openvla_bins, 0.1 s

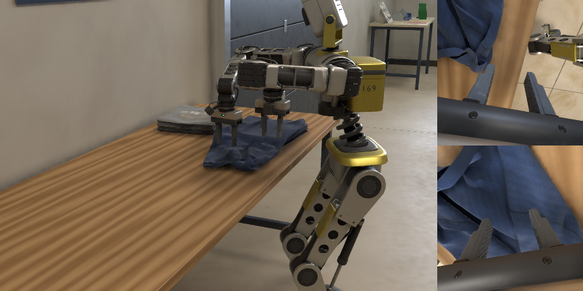R 31 -15 2087, 2 96 28, -82 -15 56, 55. L 184 -41 1939, 0 96 30, 89 14 -44, 44. Base. Camera 1457, -1 -96 -29

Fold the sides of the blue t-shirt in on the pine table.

128 129 128 127 128 126 127 126 131 133 129 132 131 102 128 128 128
